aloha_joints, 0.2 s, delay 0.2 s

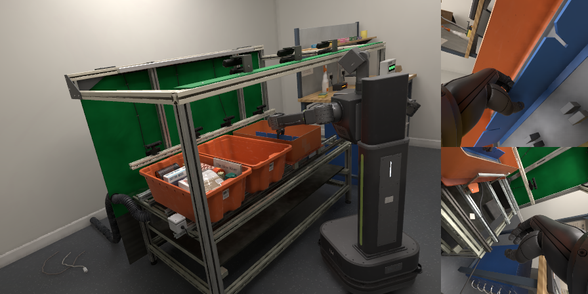R joints 49 55 -29 112 -124 81 173, 559 -288 235, 27 -28 -92, 79 61 5, 18, tips 13 24 104, 20 55 105, 5 55 105, -9 34 56, -18 33 50. L joints 75 36 -86 57 97 -41 -52, 695 227 66, 28 16 -95, -50 86 0, 18, tips 13 -24 105, 20 -55 106, 5 -55 105, -8 -34 55, -18 -33 50. Torso joints 555. Base. Camera -1278 964 745, 94 -13 -32, -19 -97 -14
[1.316, 0.626, -1.499, 0.998, 1.697, -0.711, -0.913, 0.22, 0.013, -0.024, 0.105, 0.020, -0.055, 0.106, 0.005, -0.055, 0.105, -0.008, -0.034, 0.055, -0.018, -0.033, 0.050, 0.859, 0.954, -0.505, 1.955, -2.171, 1.411, 3.012, 0.23, 0.013, 0.024, 0.104, 0.020, 0.055, 0.105, 0.005, 0.055, 0.105, -0.009, 0.034, 0.056, -0.018, 0.033, 0.050, 0.555, 0.000, 0.000, 0.000]

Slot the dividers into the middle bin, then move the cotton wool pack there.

[1.318, 0.624, -1.499, 0.997, 1.696, -0.712, -0.911, 0.16, 0.013, -0.028, 0.105, 0.020, -0.051, 0.106, 0.005, -0.052, 0.105, -0.008, -0.033, 0.055, -0.017, -0.033, 0.050, 0.859, 0.954, -0.505, 1.955, -2.171, 1.410, 3.012, 0.23, 0.013, 0.024, 0.105, 0.020, 0.055, 0.105, 0.005, 0.055, 0.105, -0.009, 0.034, 0.056, -0.018, 0.033, 0.049, 0.555, 0.000, 0.000, 0.000]
